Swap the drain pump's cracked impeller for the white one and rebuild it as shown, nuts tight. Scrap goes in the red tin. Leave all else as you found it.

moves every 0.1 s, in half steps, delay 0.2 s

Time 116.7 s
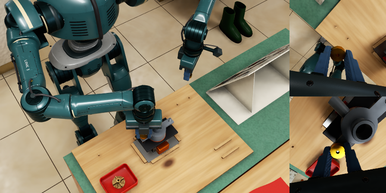C554 R492746390502600499600498494025e418695388 L534737449497600500462499408027e557660518

R501500498500612500500
R501500498500606500500
R501500498500566500500
R501500498500524500500
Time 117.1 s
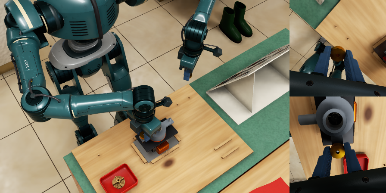C554 R492746390500600498563498422025e418695388 L534737449497600500462499408027e557660518

hold
hold
R501500498500496500515
R501500498500484500512
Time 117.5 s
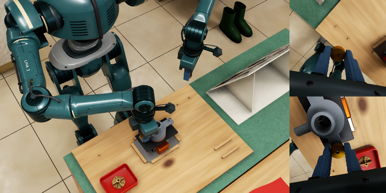C554 R492746390500600498546498411025e418695388 L534737449497600500462499408027e557660518

R500500500500448500500
R499502502500410500500
R499500502500392500500
R500500500500388500500
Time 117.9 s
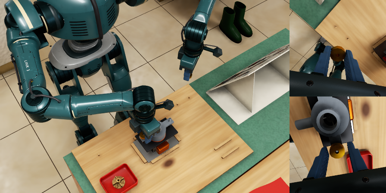C554 R492746390500600498567498426037e418695388 L534737449497600500462499408027e557660518

R502500501500388500500
R501500498500390500500
R500500500500390500500
R500500500500388500500
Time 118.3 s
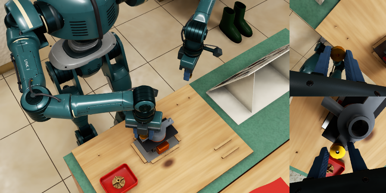C554 R493746390502600499599498510037e418694388 L534737449497600500462499408027e557660518

R500500500500388500500
R500500500500390500500
R499500502500390500500
R500500500500388500500
